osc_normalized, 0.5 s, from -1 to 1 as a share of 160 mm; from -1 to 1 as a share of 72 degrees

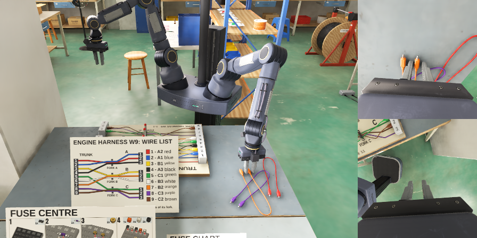R 303 -504 331, 0 0 -100, 26 -97 0, 23. L 416 461 15, 7 6 -100, -63 78 0, 23. Base. Camera 1404 642 878, -74 -42 -52, -49 87 0

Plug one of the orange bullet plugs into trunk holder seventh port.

[0.000, 0.000, 0.000, 0.000, 0.000, 0.000, 0.57, 0.000, 0.004, -0.004, 0.000, 0.000, 0.000, 0.99, 0.000, 0.000, 0.000]
